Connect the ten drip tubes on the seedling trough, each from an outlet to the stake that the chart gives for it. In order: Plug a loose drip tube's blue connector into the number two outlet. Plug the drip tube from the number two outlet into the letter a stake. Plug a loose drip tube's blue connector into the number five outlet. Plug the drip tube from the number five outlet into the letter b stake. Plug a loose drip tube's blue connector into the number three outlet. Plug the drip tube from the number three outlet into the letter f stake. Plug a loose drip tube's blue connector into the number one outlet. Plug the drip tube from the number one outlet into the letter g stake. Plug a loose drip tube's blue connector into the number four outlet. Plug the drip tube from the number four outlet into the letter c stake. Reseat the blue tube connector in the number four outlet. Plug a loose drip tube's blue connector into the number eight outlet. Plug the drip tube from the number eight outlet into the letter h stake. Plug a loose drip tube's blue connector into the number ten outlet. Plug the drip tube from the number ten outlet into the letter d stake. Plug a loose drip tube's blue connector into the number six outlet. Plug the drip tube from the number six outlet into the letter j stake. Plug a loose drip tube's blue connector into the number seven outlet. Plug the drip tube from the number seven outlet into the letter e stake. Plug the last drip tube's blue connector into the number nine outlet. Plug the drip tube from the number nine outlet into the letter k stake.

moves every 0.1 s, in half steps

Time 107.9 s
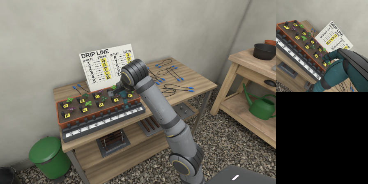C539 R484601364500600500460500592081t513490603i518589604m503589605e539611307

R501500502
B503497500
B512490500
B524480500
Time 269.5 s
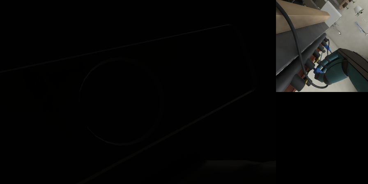C539 R448651393447499585415498447008t511530604i517550605m502551605e474604308

R501506502
R501506502
hold
R502508501
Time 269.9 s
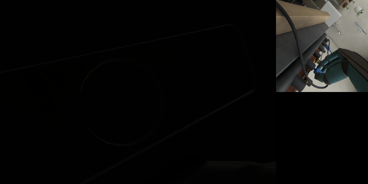C539 R448652393447499585415498447008t511530604i517550605m502551605e474604308

hold
R501508502
R501508502
R501510502
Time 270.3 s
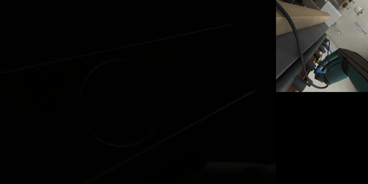C539 R448652393447498585415498447008t510530604i517550605m502551605e474604308

R502508501t507517494
hold
R502506501
R501500502500500500500
hold
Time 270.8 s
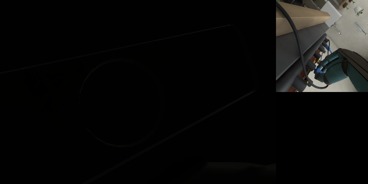C539 R448652393447498585415498447008t511530604i517550605m502551605e474604308

hold
hold
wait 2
R501504502t507521491i500487495m501493497
R501506502t507522491i500486495
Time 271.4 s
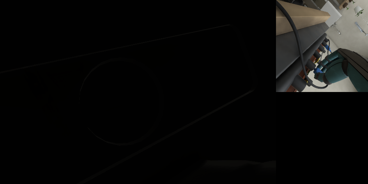C539 R448652393447498585415498447008t511530604i517550605m502551605e474604308

R501508502
R502510501m501492497
hold
R502512501
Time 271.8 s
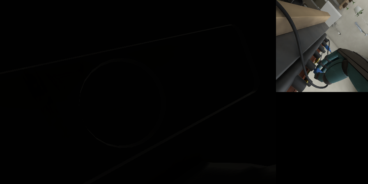C539 R448652393447498585415498447007t511530604i519549605m503550605e474605308

hold
R502514501
R502516501
R502518501
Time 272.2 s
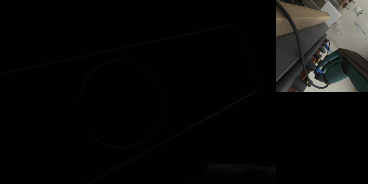C539 R448652393447497585415497447007t511530604i519549605m503551605e474605308

R501518502t510522491
R501518504
R501518504
hold
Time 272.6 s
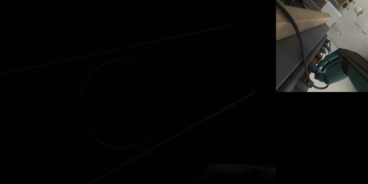C539 R448654393447497585415497447007t511530604i519549605m503551606e474606309

R501514502
hold
hold
R501500502500500500500
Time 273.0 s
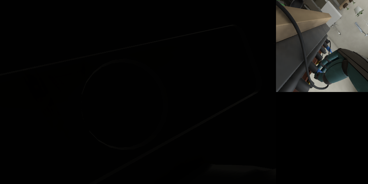C539 R448654393447497585415497447007t512530604i518549605m503551606e474606309

R501500502498500499500
hold
hold
hold
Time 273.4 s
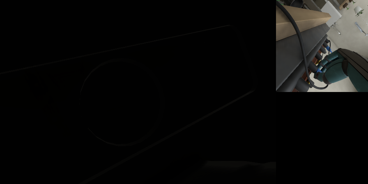C539 R448653393447498585415497447007t513530604i519549605m503550605e474606308

R501504502500500500500
R501502502
R502496501
R502490501
R502488501
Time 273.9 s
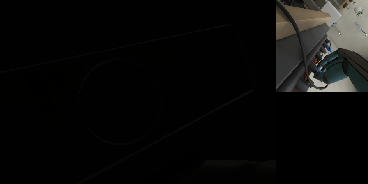C539 R448653393447498585415498447007t514530604i519549605m503550605e474605308

R502488501
R500490500500500500500i498486494
hold
hold
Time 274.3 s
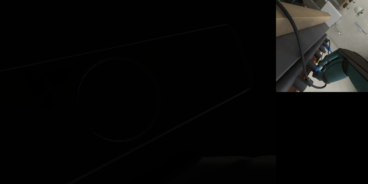C539 R448652393447498585415498447007t517530605i519549605m503550605e474605308

Rt502522491
hold
hold
R500502500t500516494i498490496m500495497
R500506500t500505499i499497499m500498499
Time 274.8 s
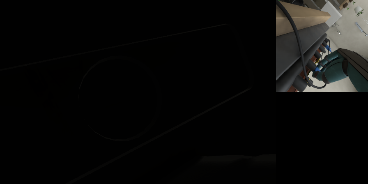C539 R448652393447498585415498447007t517529605i519549605m503550605e474605308

Rt500499500i500501500m500501500
Rt501499500i501502500m500502500
Rt501499500i501502500m500502500
Rt501499499i500503500m500503500
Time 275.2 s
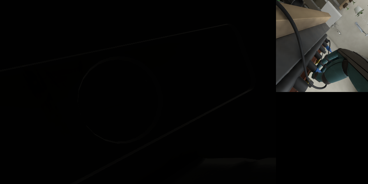C539 R448653393447498585415498447012t517527605i520551605m503552605e474605308

Rt500494499i500506500m500506500
Rt498492499i499506500m500506500
Rt497494500
Rt497498500i499502500
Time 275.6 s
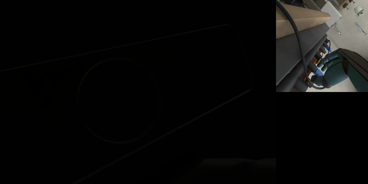C539 R448653393447498585415498447025t515520604i519558605m503558605e474605308

Rt497500500i499501500
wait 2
R508496491
R515494481
R525490464498500499500
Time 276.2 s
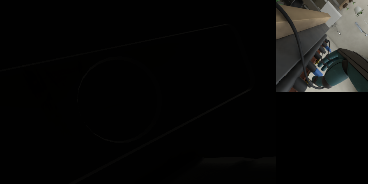C539 R449653392447498585415498447025t513520604i518558605m503558605e473605307

R532490451495500497500t500499500i500501500m501501500
R541494440490502495500
R547498432485502492500i500502500m500502500
R550506427482502489500t500499500m500501500
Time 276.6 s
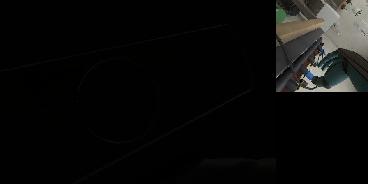C539 R454652384448503585415498448027t513520604i518559605m504559605e473601302

R551508425480502487500t500498500m500502500e501464454
R548510428479502485500i500501500m500501500
R543508433480502487500m500501500
R536506444482502489500
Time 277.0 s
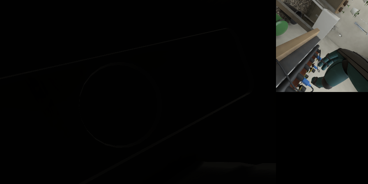C539 R460653374449514585414498449030t513518604i518560605m504561605e473596295

R527504459487502491500
R517502474
hold
R505500496498500499500
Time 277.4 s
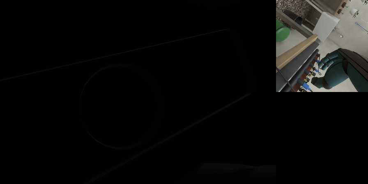C539 R464654367451522584414499450030t513518604i518561605m504561605e473594292

R502500499
hold
hold
R501504502
R501514502e499514502
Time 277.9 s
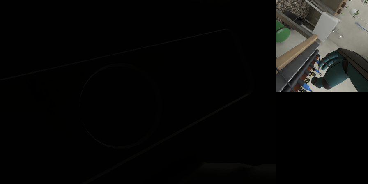C539 R464654367451523584414499450030t513518604i518561605m504561605e473594291

R501532502e499530502
R502552501e499548504
R502568501e498564507
R502568501e499566504
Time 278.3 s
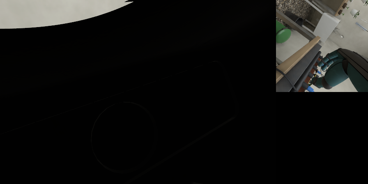C539 R464661367451522584414499450030t513518604i518561605m504561605e473599292

R501566502e498566501
R500562500e499562498
R500562500e500562500
R500560500e500560500
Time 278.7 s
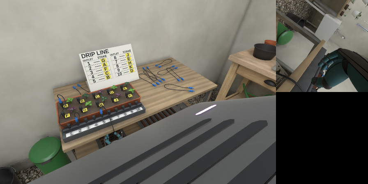C539 R464671367451523584414499450030t513518604i518561605m504561605e473609292

R502558501e500558500
R502548501e503552495
R502532501
hold
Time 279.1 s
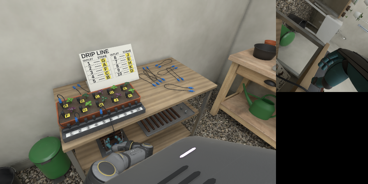C539 R464679367451522584414499450030t513518604i518561605m504561605e473617292

hold
hold
hold
R502514499498500499500
R506530498
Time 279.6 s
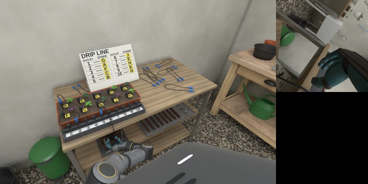C539 R465680367451523584414499450030t513518604i518561605m504561605e473618292

R509552495493502496500
R513572494490502495500
R516590491488502493500
R520602490487502491500
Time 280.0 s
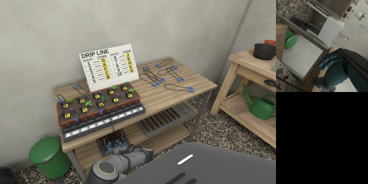C539 R466689366452527583413499450030t513518604i518561605m504561605e472623295

R520604490487502491500e497546547
R518596491487502491500e503536547
R514580492490502493500
R510564493490502495500
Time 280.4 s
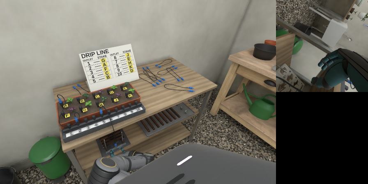C539 R469704364454534582413499451030t513518604i518561605m504561605e472630302

R507542496
hold
hold
R502502499499500498500
